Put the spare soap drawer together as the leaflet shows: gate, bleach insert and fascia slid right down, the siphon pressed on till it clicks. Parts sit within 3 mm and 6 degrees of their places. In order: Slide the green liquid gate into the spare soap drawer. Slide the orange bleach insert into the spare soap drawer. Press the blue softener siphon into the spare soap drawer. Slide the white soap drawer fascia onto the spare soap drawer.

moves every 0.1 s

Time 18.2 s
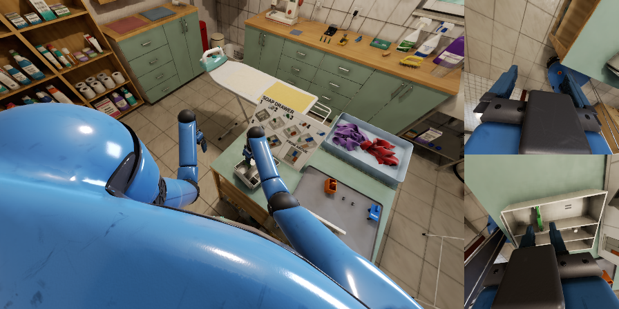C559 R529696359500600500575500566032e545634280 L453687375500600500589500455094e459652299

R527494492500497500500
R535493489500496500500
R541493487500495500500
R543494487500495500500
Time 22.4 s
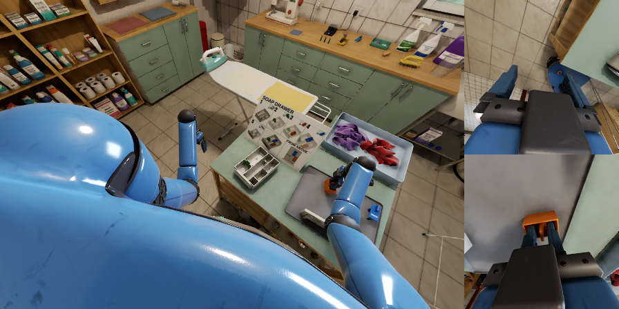C559 R639705326500600500533500595026e590639264 L453687375500600500589500455094e459652299

R500500499500500501474
hold
hold
hold
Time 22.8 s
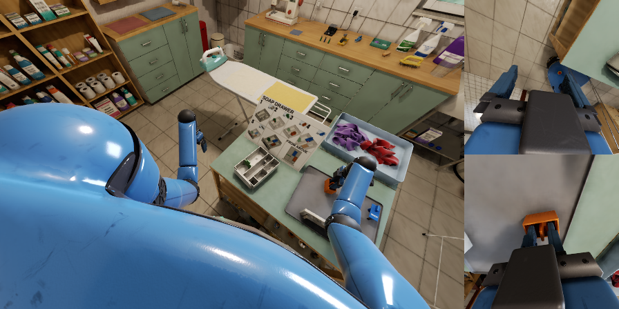C559 R639705326499600500533500595024e590639264 L453687375500600500589500455094e458652299

hold
hold
hold
hold
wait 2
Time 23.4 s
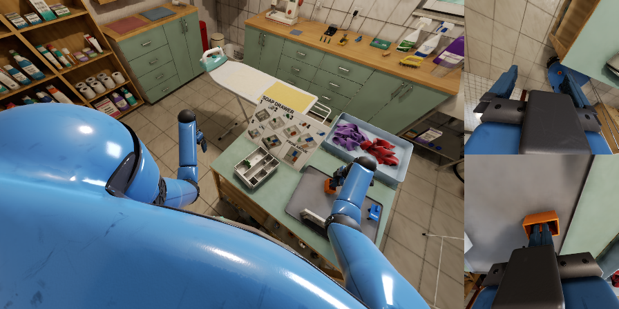C559 R639705326499600500533500595005e590639264 L453687375500600500589500455094e458652299

R500493500
R500485500
R499477501
R495471501500501500500
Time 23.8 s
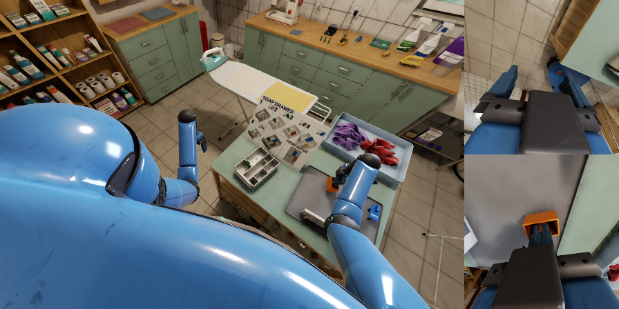C559 R639698326499600501533500594005e590639263 L453687375500600500589500455094e458652299

R485468502500503500500
R474470503499504500500
R463479505499505500500
R457490507500506500500
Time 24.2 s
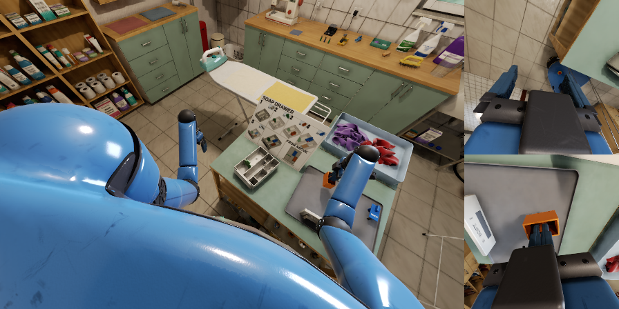C559 R626687328500600500539500592005e584642263 L453687375500600500589500455094e458652299

R454497507500507500500
R454499507500507501500
R454500507500507501500
R454500507500507500500
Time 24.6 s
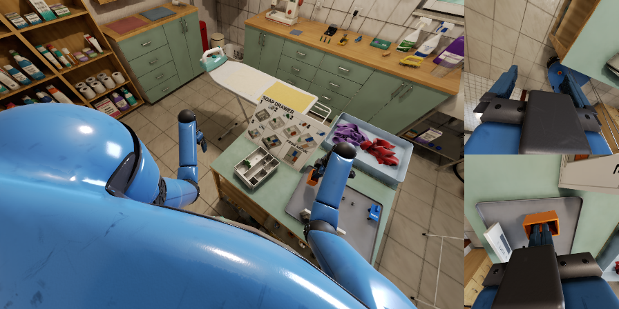C559 R606687331500600500549499587005e575646260 L453687375500600500589500455094e458652299

R455499507500507500500
R454499507500507501500
R454500507500507501500
R455501506500507500500
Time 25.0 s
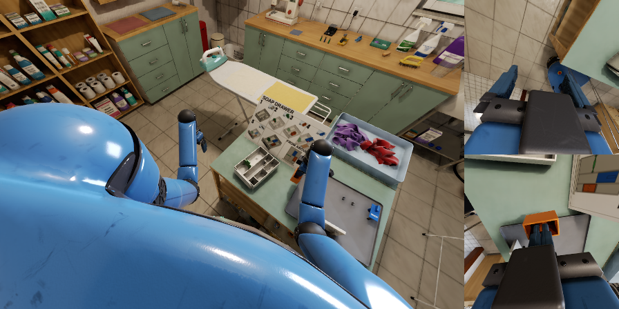C559 R586687334500600500558500581005e567647259 L453687375500600500589500455094e459652299

R455500506500507500500
R454499507500507501500
R454500507500507501500
R455500507500507500500
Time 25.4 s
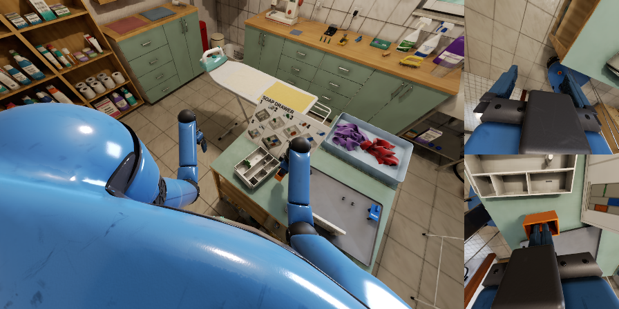C559 R566687337500600500567500574005e560648260 L453687375500600500589500455094e458652299

R455500507500507500500
R456500507500507501500
R461502505500506501500
R469505504500505500500
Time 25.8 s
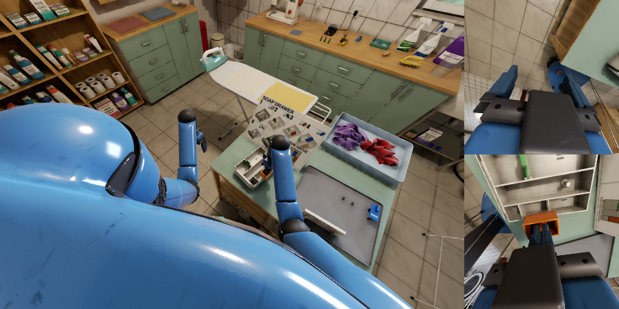C559 R548688340500600500574500567005e554647262 L453687375500600500589500455094e459652299

R479507503500503500500
R488508502
R495506501
hold
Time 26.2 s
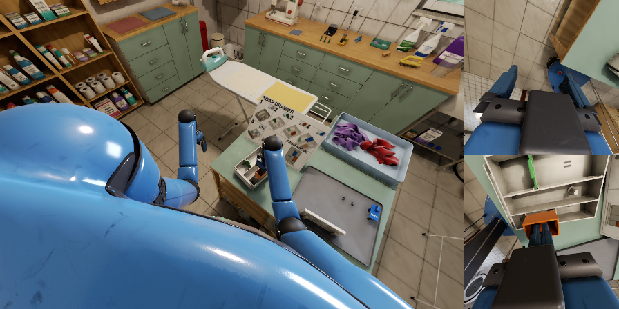C559 R543691341500600500575500566005e552646263 L453687375500600500589500455094e459652299

R500499500500501500500
hold
hold
R500501500
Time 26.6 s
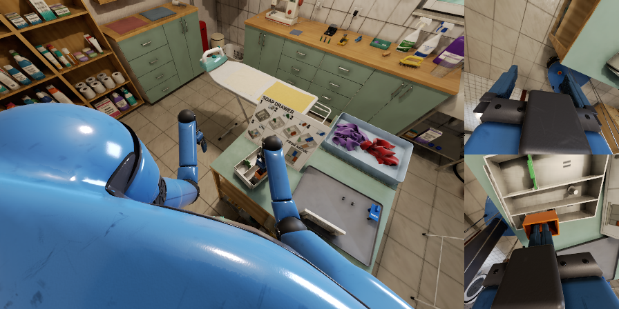C559 R543690341500600500576500565005e552646263 L453687375500600500589500455094e459652299

R500503500501500501500
R501504500
R501504500
R500504500
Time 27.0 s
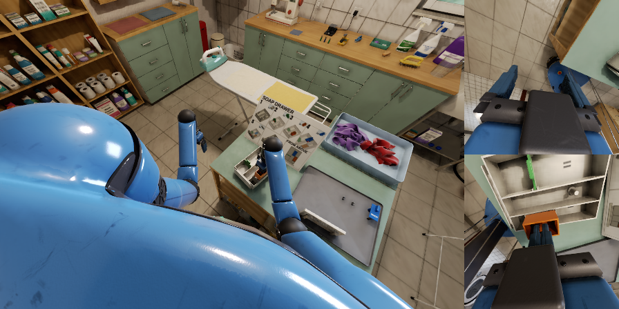C559 R543692341500600501576500565005e552646262 L453687375500600500589500455094e458652299

R499505499
R499505500
R500505500
R500504500
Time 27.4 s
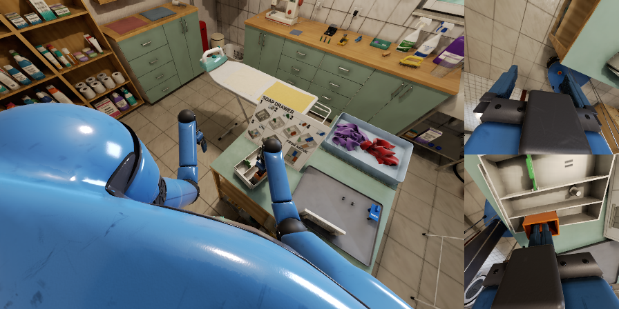C559 R543695341500600501576500566005e552647262 L453687375500600500589500455094e459652299

R500503500
R500502500
hold
hold
hold
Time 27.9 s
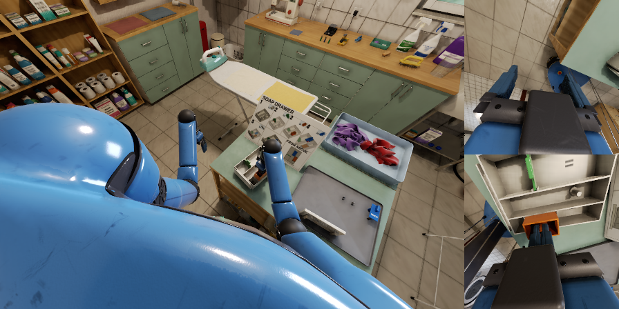C559 R543696341500600501576500566005e552647262 L453687375500600500589500455094e459652299

R500501500
R500503500
R500505500
R500507500
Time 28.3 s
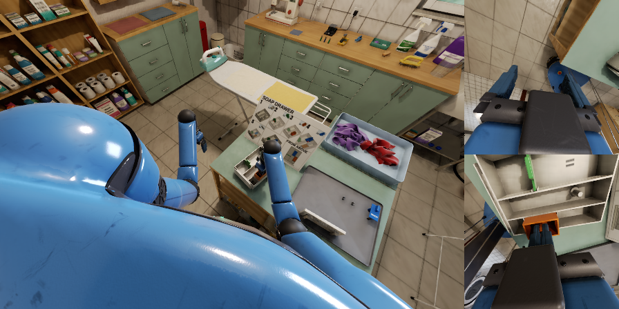C559 R543697341500600501576500566005e552647262 L453687375500600500589500455094e459652299

R500508499
R500509499
R500509500
R500508500
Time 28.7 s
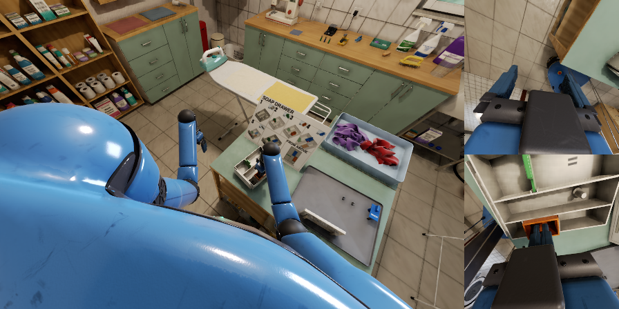C559 R543701341500600501576500565005e552647261 L453687375500600500589500455094e459652299

R500508500
R500508500
R500506500
R500505500
